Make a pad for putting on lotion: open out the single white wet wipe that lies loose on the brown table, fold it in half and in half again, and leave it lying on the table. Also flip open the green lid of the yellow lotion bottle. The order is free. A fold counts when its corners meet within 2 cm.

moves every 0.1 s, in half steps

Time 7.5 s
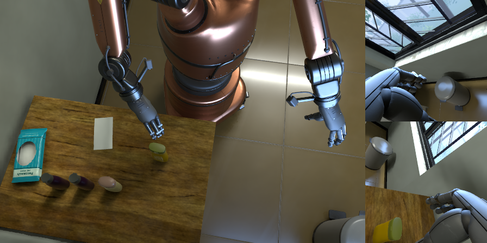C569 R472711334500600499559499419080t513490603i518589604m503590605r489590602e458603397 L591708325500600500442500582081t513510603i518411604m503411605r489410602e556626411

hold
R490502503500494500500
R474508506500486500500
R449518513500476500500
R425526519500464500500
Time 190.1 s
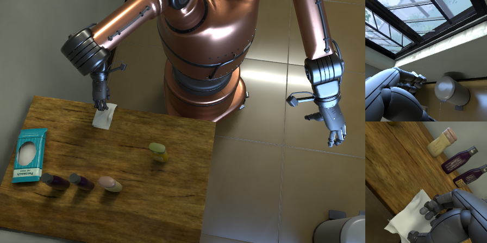C569 R419772378499600493487493401031t513519604i518562605m503563605r489560602e433666365 L591708325500600500442500582081t513510603i518411604m503411605r489410602e556626410

R504484528484506501500
R503490520488504503500
R503496510
hold
hold
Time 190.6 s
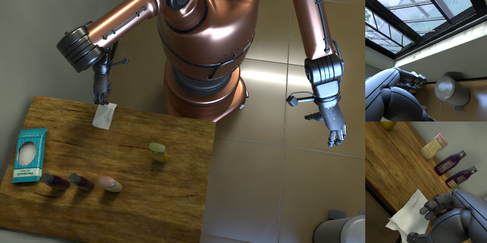C569 R419770381497599486484486402032t513517604i518562605m503563605r489563602e429669368 L591708325500600500442500582081t513510603i518411604m503411605r489410602e556626410

hold
hold
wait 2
R500506502502500498500t500502500r500498500
R500514502504500498500t500504500i500498500
R500520502506500498500t500501500i500499500
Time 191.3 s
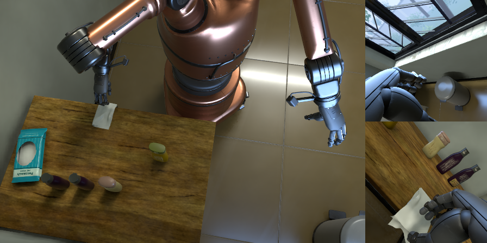C569 R419772382498599488484488402030t513519604i518561605m503563605r489561602e429670368 L591708325500600500442500582081t513510603i518411604m503411605r489410602e556626410

R500524502508500499500t500503500i500498500
R500524502t500501500i500500501
R500520502502500500500t500503500i500499500
R500514502502500500500t500498500m500498500
R500508500i500501500m500498501r500501500
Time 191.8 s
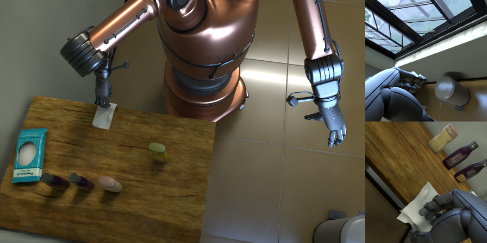C569 R419777382499600492484492402027t513521604i518560605m503562605r489561602e429673368 L591708325500600500442500582081t513510603i518411604m503411605r489410602e556626410

R500504498i500501500
R498502496498500500500t500497500i500502500m500500501
R498502494496500502500i500502500m500501500r500501500
R498502494t500498500i500503500m500503500r500502500
R500502494498500500500
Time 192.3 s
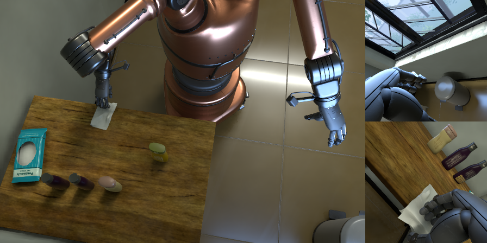C569 R419778381498600490484490402031t513517604i518561605m504561605r489562602e429674368 L591708325500600500442500582081t513510603i518411604m503411605r489410602e556626410

R500502494498500500500m500504500
R500502496498500500500i500502500
Rm500503501
R498500498
hold
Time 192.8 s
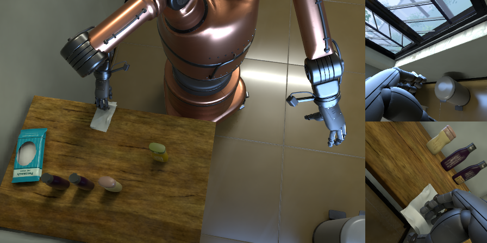C569 R419778380498599489484489402035t513516604i518564605m503564605r489563602e429674368 L591708325500600500442500582081t513510603i518411604m503411605r489410602e556626410

Rm500501501
Ri500499500m500500501
R500502500498500500500t500499500
R502504502488500501500
R502508504476500504500
R502510504470500504500
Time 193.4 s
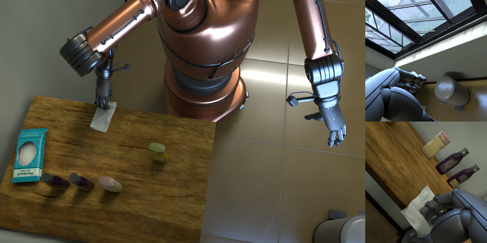C569 R419778380496597477485476404034t513516604i518563605m503563605r489563602e426678371 L591708325500600500442500582081t513510603i518411604m503411605r489410602e556626410

R502510504470500504500t500501500m499500500r500496500
R502508502472500504500t500500501r500500499
R500508502474500504500m500499500r500497500
R500506500480500503500t500504500i500498500m501498500r500496500e479526537
R500504498484500503500i500496500m501496500r500497500
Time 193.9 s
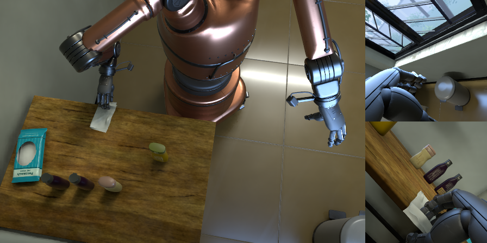C569 R419780380493590457486456411034t513516605i518562605m503563605r489560602e421689380 L591708325500600500442500582081t513510603i518411604m503411605r489410602e556625410

R498502496488500501500t500505499i500499500m500499500r500497500e484510529
R500500496492500501500t500505499i500498500m500499500r500498500
R498496496504500498500t500501500i500501500r500497500e487476511
R500494494518500497500t500502500i500498500m500499500e490454501
R498492494524500496500t500502500i500496500m500496500r500498500
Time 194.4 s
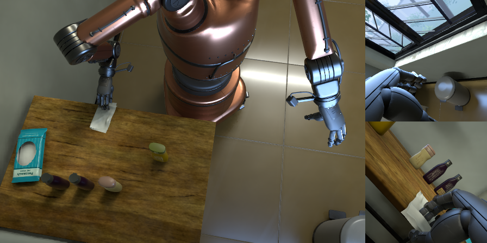C569 R419779378493591458486458410026t513522604i518560605m503560605r489556602e417685384 L591708325500600500442500582081t513510603i518411604m503411605r489410602e556625410

R498492494528500496500t500503500m500495500r500498500
R498492494530500496500t500503500i500496500r500498500
R498494494530500494500t500503500i500496500m500495500r500497500
R498494494530500494500i500496500m500495500r500498500
R498496494528500496500i500499500m500499500r500497500
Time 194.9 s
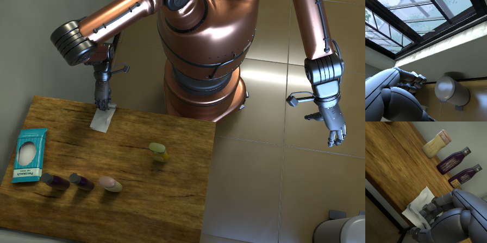C569 R418778377497599485485484402016t513525604i518554605m503554605r489553602e422671375 L591708325500600500442500582081t513510603i518411604m503411605r489410602e556625410

R500498498518500497500t500503500i500499500m500499500r500497500
Ri500499500r500497500
Rm500499500
Rt500503500i500498500m500498500r500498500
Rt500503499i500498499
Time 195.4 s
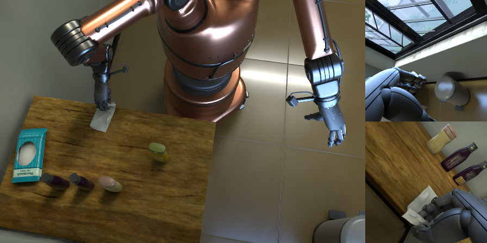C569 R418777377498599490484490402012t513528604i518553605m503554605r489549602e424668373 L591708325500600500442500582081t513510603i518411604m503411605r489410602e556625410

Ri500498499r500498500
Ri500498500m500498500
hold
Ri500499500
hold
R500502500502500500500t500502500i500499500r500499500
R498500498508500499500t500506498i500497499m500498499
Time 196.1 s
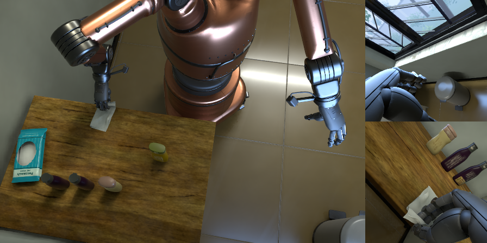C569 R418778377498599490484490402008t513531603i518550605m503551605r489547602e425668373 L591708325500600500442500582081t513510603i518411604m503411605r489410602e556625410

R498498496516500497500t501510497i500494498m500497499
R498498494516500497500t501510497m500497499
R500498494510500499500
R498498494i499496499m500498500r500499500
R498498496502500500500t500506498i499495499
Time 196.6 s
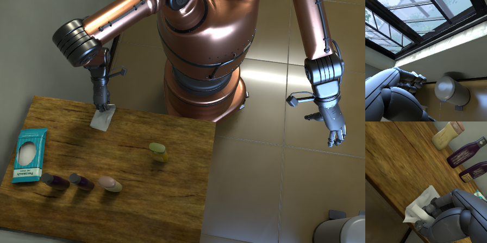C569 R418777376500600500484500401000t514536602i518548604m503549604r489546602e428664370 L591708325500600500442500582081t513510603i518411604m503411605r489410602e556625410

hold
Rt501507497i500494498m500498499r500499500
Rm500497499r500499500
Rt501508497
Rr500499500
hold
hold
hold
Ri500494498
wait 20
Rt501510496i499492497m500497499
R500498500t501513495i499491497
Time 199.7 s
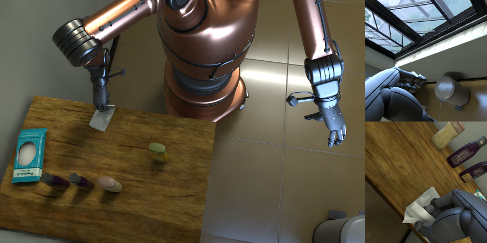C569 R418777376500600501484501401000t514536602i518548605m503547604r489544602e428663370 L591708325500600500442500582081t513510603i518411604m503411605r489410602e556625410

R500494500506500498500
R500490498512500497500t501513494i499490496m501496498r500499500
R500488496520500495500t501514494i499489496
R500488494528500494500
R499488492534500494500r500499500
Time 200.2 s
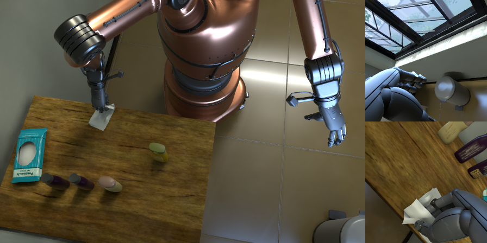C569 R418775375504598519485519403000t514536603i518548605m504547604r489543602e432657367 L591708325500600500442500582081t513510603i518411604m503411605r489410602e556625410

R497488490537500492500
R497488488537500492500
R497488486537500492500
R497490484535500492500
R495492486532500496500e521498485
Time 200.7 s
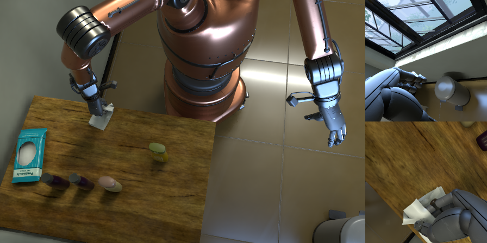C569 R418771372511586550487551415000t513536603i518548605m504547604r489543602e438648365 L591708325500600500442500582081t513510603i518411604m503411605r489410602e556625410

R495496492522500498500e523506480
hold
R500500502502500500500
hold
hold
hold
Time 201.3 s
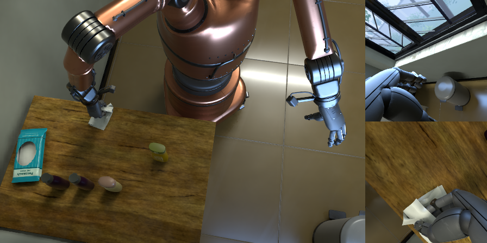C569 R417771372511582556488557419000t513536603i518548605m504547604r489543602e441649363 L591708325500600500442500582081t513510603i518411604m503411605r489410602e556625410

hold
R500498500
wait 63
R500500500
R498500496506504496500
R496500494515508493500
R495502488525512490500
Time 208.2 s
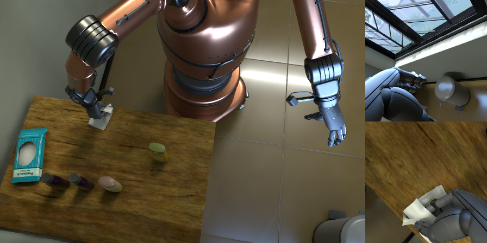C569 R417771371513580558487559421000t513536603i518548605m504547604r489543602e444651360 L591708325500600500442500582081t513510603i518411604m503411605r489410602e556625410

R491502483535516486500
R491502479541512485500
R492504477541508485500
R492504477535504488500
R491504479529502492500
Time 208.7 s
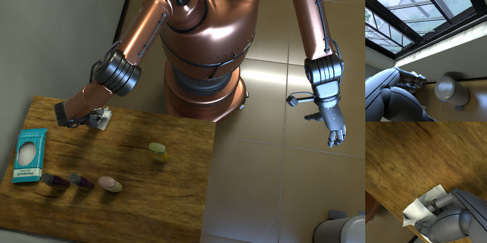C569 R415771366529552580491585448000t513536603i517547605m504547604r489543602e454672351 L591708325500600500442500582081t513510603i518411604m503411605r489410602e556625410

R493502485519500493500
R497502490510500497500m500496499
hold
hold
hold
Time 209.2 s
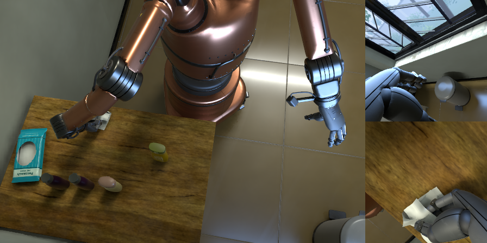C569 R414771364530543585493590457000t513536603i517547605m504546604r489543602e453679352 L591708325500600500442500582081t513510603i518411604m503411605r489410602e556625410

Rm500496498
hold
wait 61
R496500498502500498500
R492500495
R490500495
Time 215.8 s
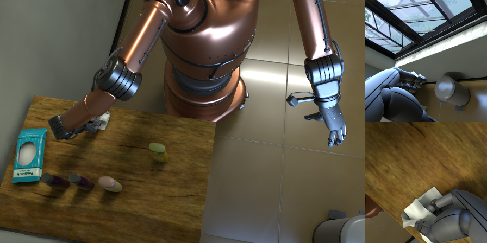C569 R413772363531542585494590458000t513537603i517547605m503546604r489543602e452680352 L591708325500600500442500582081t513510603i518411604m503411605r489410602e556625410

R492500495502500500500
hold
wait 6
Rt501511495i500491497m500498499r500501500
Rt500501499i500497499m500502500r500505500
Rt500492501i500503500m500505501r500508500
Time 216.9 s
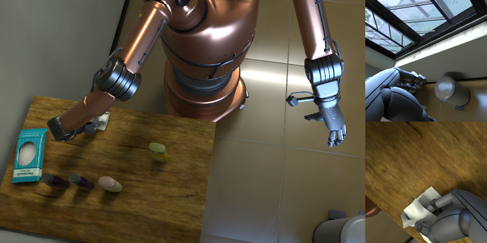C569 R413772363531541586494591458000t513537603i518547605m503546604r489543602e452681353 L591708325500600500442500582081t513510603i518411604m503411605r489410602e556625410

Rt500490502i499505500m500506501r500508500
Rt500489502i500506500m500505501r500506500
Rt500494501i500503500
Rt500498500
hold
hold
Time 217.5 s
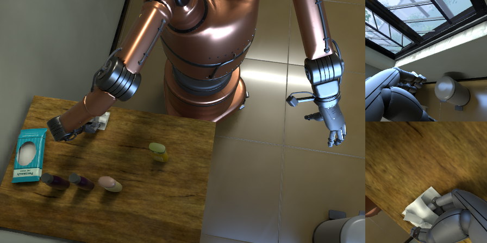C569 R413772363531541586494591458014t513526604i518552605m503552605r489553602e452681353 L591708325500600500442500582081t513510603i518411604m503411605r489410602e556625410

R496498494
R495498486
R491496479498500500500
R490492473496500502500
R490486471490502505500
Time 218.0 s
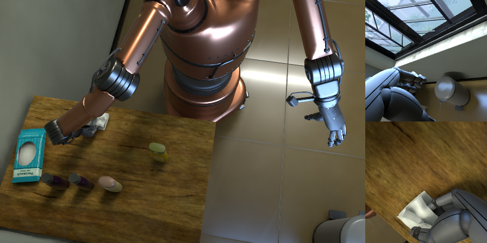C569 R411771359531542585494590457013t513526604i518552605m503552605r489553602e451682353 L591708325500600500442500582081t513510603i518411604m503411605r489410602e556625410

R490476473481504511500
R491464479469504518500
R495454490456506523500t500493500i500507500m500506500r500507500
R498456500450506525500t500490500i500510500m500510500r500510500e505370512
R497466510450504525500
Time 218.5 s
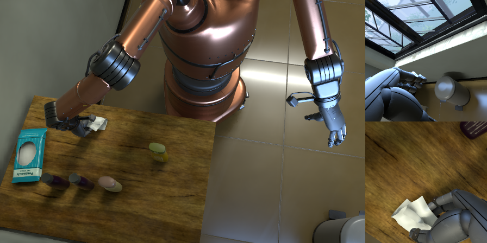C569 R409763353525572565477569432023t513522604i518557605m503557605r489558602e453659353 L591708325500600500442500582081t513510603i518411604m503411605r489410602e556625410

R499480516457502519500
R499492520463500516500r500502500
R499496520465500514500e429442571
R499496520467500512500e435460566
R499494520469498510500e461480541
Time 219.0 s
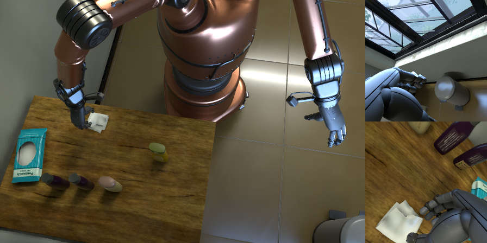C569 R408760357513593534468537413033t513516604i518562605m503562605r489563602e439639368 L591708325500600500442500582081t513510603i518411604m503411605r489410602e556625410

R499496518469498510500e481496519
R497498516469500512500e485506511
R495498514473500512500
R495498514479500509500
hold
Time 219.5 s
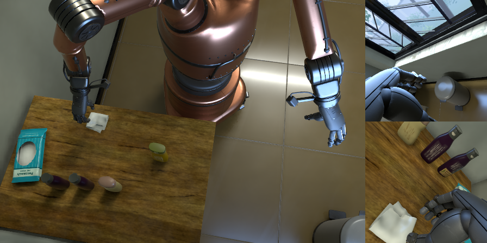C569 R407760360503599510466510407033t513516604i518562605m503562605r489563602e435640372 L591708325500600500442500582081t513510603i518411604m503411605r489410602e556626410

R500500502496500502500
hold
hold
R502500498t500490500i500510500m500510500r500510500
R504502498498500500500t500478500i500522500m500520500r500516501
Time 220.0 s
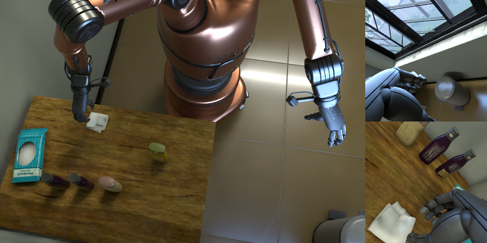C569 R407760361503600508466508406033t513516604i518562605m503563605r489563602e435641371 L591708325500600500442500582081t513510603i518411604m503411605r489410602e556626410

R508506499496500502500t500479500i500522500m500521500r500520501
R510508499496500502500t500485500m500515500r500516499
R512510497494500502500r500509499
R512510497494500502500t500498500i500501500
R512510495494500502500
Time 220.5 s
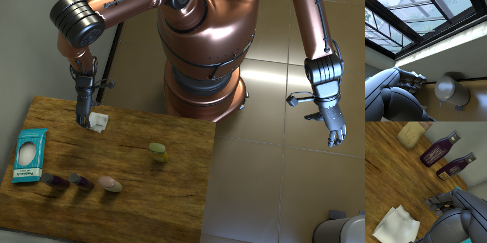C569 R410762359501600503466504406079t513493604i518586605m503585606r489586602e435644370 L591708325500600500442500582081t513510603i518411604m503411605r489410602e556626410

R512510495494500502500
R512510497496500502500
R508512499496500502500
R506516498
R502520500498500502500
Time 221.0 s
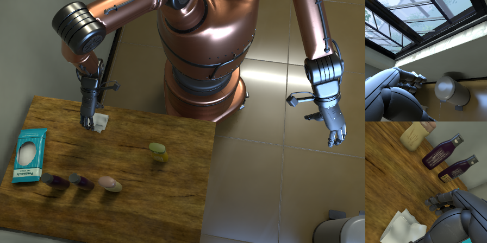C569 R412766358500600499466499406079t513493604i518586605m503585606r489586602e435648368 L591708325500600500442500582081t513510603i518411604m503411605r489410602e556626410

R500520500
R500522500
R500522500
R500522502
R500518502
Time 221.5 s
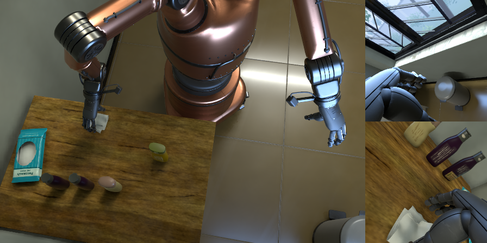C569 R412772358499600499466499406079t513493604i518586605m503585606r489586602e434654367 L591708325500600500442500582081t513510603i518411604m503411605r489410602e556626410

R500518500
R500516500
R500516500
R500512500
R500508500t500502500i500497500m500497500r500497500
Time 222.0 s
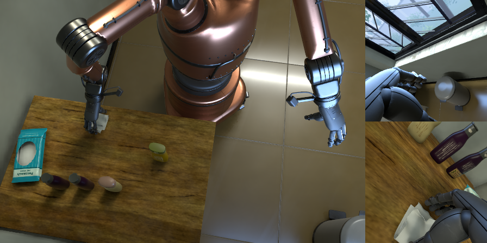C569 R412776358499600499466499406079t513493604i518586605m503585606r489586602e433659366 L591708325500600500442500582081t513510603i518411604m503411605r489410602e556626410

R502504502t500503501i500497501m501500500
Rt500504500i500495500m500496500r500496500
R502500504500498500500t500502500i500499500m500500499r500497500
R502500504500496500500i500499500m500500499r500495500
R504498504498494500500t500503500i500497500m500495500
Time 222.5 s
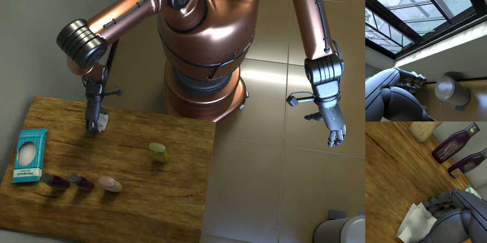C569 R413777359499600499467499406072t513497605i518582606m503583605r489581602e433660366 L591708325500600500442500582081t513510603i518411604m503411605r489410602e556626410

R504498504498494500500t500502500i500498500m500498500r500496500
R504500506498494500500r500497500
R504500504498494500500t500503499i500497499m500495500r500496500
R504498504498494500500
R502498506t500503500i500496500
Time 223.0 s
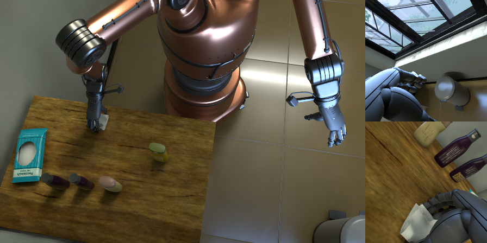C569 R414777360499600497472497404065t513501605i518577605m503579605r489576602e432660367 L591708325500600500442500582081t513510603i518411604m503411605r489410602e556626410

R502498504500498500500t500502500m500499500r500495500
Rt500504500i500497500m500499500r500495500
R500500500t500503500i500498500
Rt500503500i500498500m500499500r500498500
Rt499500500i500500501m500498500r500504500
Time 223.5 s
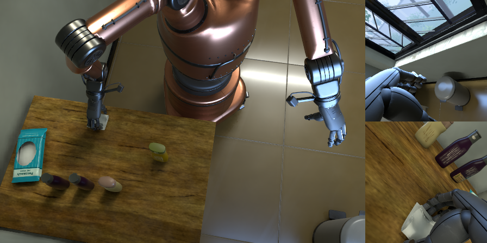C569 R414777360499600497474497404056t513505604i518573605m503575605r489570602e431660367 L591708325500600500442500582081t513510603i518411604m503411605r489410602e556626410

Ri500501500r500504500
Rt500497500i500503500m500501500r500506500
R500498498
R500496498t500495500i500504500m500505500r500505500
R500494498i500503500
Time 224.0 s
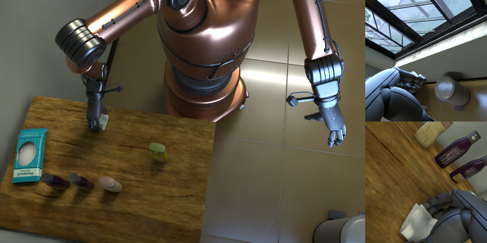C569 R414776360499600497473497404062t512502604i518577605m503577605r489577602e432660367 L591708325500600500442500582081t513510603i518411604m503411605r489410602e556626410

R498492500
R500490500m500501500
R500488502
R500480502
R498472502t500506500i500495500m500494500r500494500
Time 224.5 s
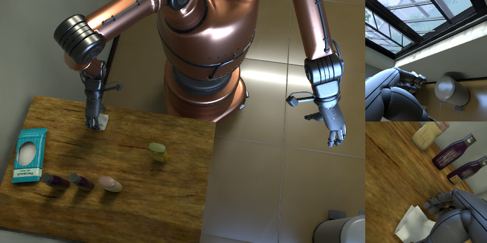C569 R414772360499600497473497404066t512500604i518578605m503579605r489579602e432657367 L591708325500600500442500582081t513510603i518411604m503411605r489410602e556626410

R494468502504502500500t500512500i500489500m500488500r500488500
R486468501508504499500t500512500i500489500m500488500
R476468498510508497500t500503500i500499500m500499500r500495500
R470470496512510495500t501507500i500497500m500499500r500497500
R474476496512508497500t500501500i500499500m500499500
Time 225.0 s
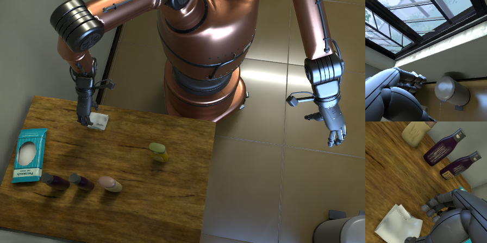C569 R408764360502600505468506406045t513512605i518569606m503570605r489568602e434647369 L591708325500600500442500582081t513510603i518411604m503411605r489410602e556626410

R482482499508506499500t500507499i500494499m500495499
R492490499504504498500t499500500i500497500m500497500
Rt500505500i500497500m500499500
Rt500498500i500501500m500500501
Ri500501500
Rt500492500i500506500m500504500r500505500 L498500500t500495501i500505501m500506500r500506500
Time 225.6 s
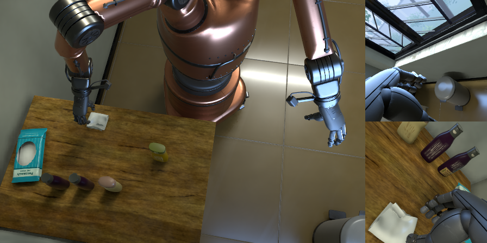C569 R407763360503600508466509406039t512514604i518565605m503566606r489566602e434643370 L591708325500600500442500582081t513510603i518411604m503411605r489410602e556626410

R508494495497500492500t500493500i500506500m500505500r500506500 L482500503500504500500t500489501i500512501m500512500r500512500
R517488485493498481500t500494500 L462502503500508500500i500513501m500512500r500512500
R528480472488498469500 L433502506500514500500t500487500i500512500m500512500r500512500
R538474465485498459500 L409504506500518500500t500489500i500510500m500511500r500511500
R545472461483498453500 L397506507500520500500t500490500i500505500m500503500r500506500
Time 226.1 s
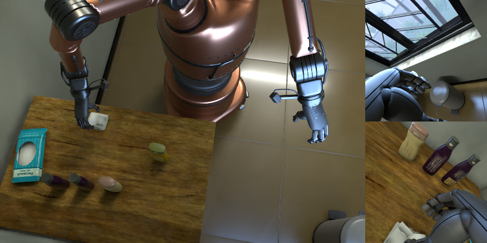C569 R414759354524597501469508405051t512507604i518571605m503571606r489572602e431641375 L577709326500600500450500587055t513495605i518428606m503427605r490426602e550623412

R547472459481498451500 L395506509500522500500t500496500i500503500m500504500r500504500
R547472459481496449500 L395506509500522500500t500488499i500506499m500503499r500502500
R547472459483496449500 L397506507500522500500t501476496i500513499m500508499
R547472459483498451500 L395506507500522500500t500495500i500503500m500502500
R549472457481498451500 L395506507500522500500t500508501i500496501
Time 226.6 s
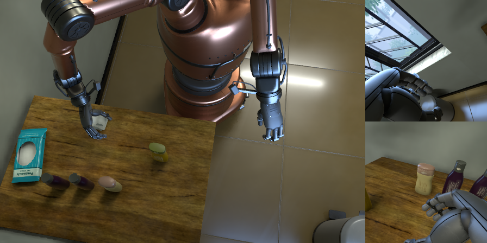C569 R428750342565575488475506403051t512507604i518571605m503571606r489572602e427646377 L549710328500600500469500595026t513475603i518439605m503434605r490431602e538622416

R549474459481498451500 L397508509500522502500
R549476459483498451500 L395506509500522502500i500496500
R551486459485498455500 L395506509500522500500
R553502463486498463500 L395506507500522500500
R554532474492500477500 L395506507500522500500
